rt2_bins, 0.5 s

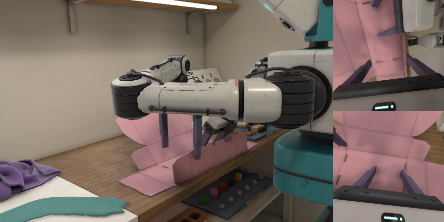R 437 -39 19, 52 -2 -85, -4 -100 0, 89. L 429 107 73, -1 1 -100, -100 5 1, 128. Base. Camera -168 806 380, 67 -72 -20, -74 -67 -4

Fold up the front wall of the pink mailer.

0 128 128 128 128 128 128 77 132 128 127 128 128 128 0 128 128 128
